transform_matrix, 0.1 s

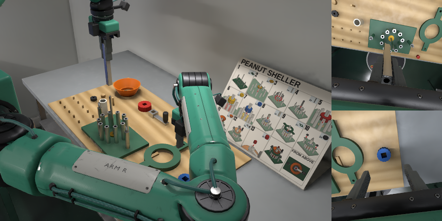R 483 -382 150, 0 0 -100, -17 -98 0, 70. L 510 -10 324, 0 0 -100, -17 -99 0, 16. Camera -71 -777 723, 63 55 -54, 66 -75 1
right matrix: 0.985 -0.175 -0.003 0.483 -0.175 -0.985 0.003 -0.382 -0.004 -0.003 -1.000 0.150; gripper: 0.070
left matrix: 0.985 -0.170 0.001 0.510 -0.170 -0.985 0.002 -0.010 0.001 -0.002 -1.000 0.324; gripper: 0.016

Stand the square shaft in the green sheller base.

right matrix: 0.985 -0.175 -0.003 0.483 -0.175 -0.985 0.003 -0.382 -0.003 -0.002 -1.000 0.150
left matrix: 0.985 -0.170 0.000 0.494 -0.170 -0.985 -0.001 -0.028 0.000 0.001 -1.000 0.320; gripper: 0.010
